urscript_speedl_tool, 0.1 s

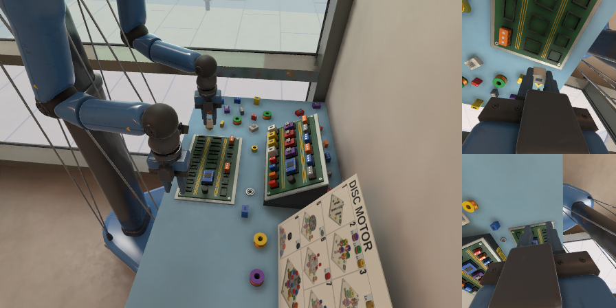R -150 593 458, 0 100 0, -99 0 11, 30. L -84 676 840, 0 100 -1, -100 0 -4, 25. Base. Camera 761, 0 72 70, 100 0 0

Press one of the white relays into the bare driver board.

speedl(in_tool([0.000, 0.000, 0.000, 0.00, 0.00, 0.00]), a=5) # right
rq_move(174) # right
speedl(in_tool([0.062, 0.077, 0.034, 0.00, -0.03, 0.30]), a=5) # left
rq_move(255) # left
set_base([0.000, 0.000, 0.00])
